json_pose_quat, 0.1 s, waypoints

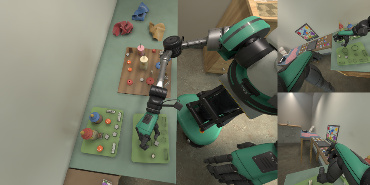R 621 39 214, 13 66 -74, 85 32 42, 25, tips 16 19 106, 16 75 108, 6 43 74, -10 40 66, -21 39 59. L 438 153 361, 0 0 -100, -100 0 0, 96, tips 15 12 123, 21 -106 124, 4 -106 125, -13 -107 122, -28 -104 102. Base. Camera 655 30 797, -12 -37 -92, -92 39 -3
{"right": {"position": [0.621, 0.039, 0.214], "rotation": [0.122, -0.478, -0.802, -0.337], "gripper": 0.025, "thumb": [0.016, 0.019, 0.106], "index": [0.016, 0.075, 0.108], "middle": [0.006, 0.043, 0.074], "ring": [-0.010, 0.040, 0.066], "little": [-0.021, 0.039, 0.059]}, "left": {"position": [0.438, 0.153, 0.361], "rotation": [0.000, 0.707, -0.707, 0.000], "gripper": 0.096, "thumb": [0.015, 0.012, 0.123], "index": [0.021, -0.106, 0.124], "middle": [0.004, -0.106, 0.125], "ring": [-0.013, -0.107, 0.122], "little": [-0.028, -0.104, 0.102]}, "base": [0.000, 0.000, 0.000]}

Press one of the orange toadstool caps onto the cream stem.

{"right": {"position": [0.610, 0.034, 0.240], "rotation": [0.303, -0.515, -0.695, -0.399], "thumb": [0.017, 0.019, 0.106]}, "left": {"position": [0.439, 0.152, 0.361]}}
